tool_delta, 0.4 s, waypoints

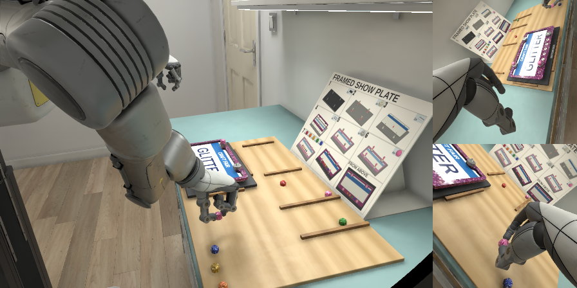R -26 450 637, 1 100 1, 84 -1 53, 3, tips 18 38 122, 18 67 123, 7 47 69, -11 45 61. L -196 288 1233, 0 100 0, -84 0 54, 18, tips 16 -27 122, 17 -75 124, 7 -47 80, -11 -43 72. Base. Camera 500, -3 39 92, 100 7 0

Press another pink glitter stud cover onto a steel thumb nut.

R564565482500500500497t500506499i502493497m500501499r500500500 L499500501500500500499t500500500i499500500m500500501r500500500 B500500500
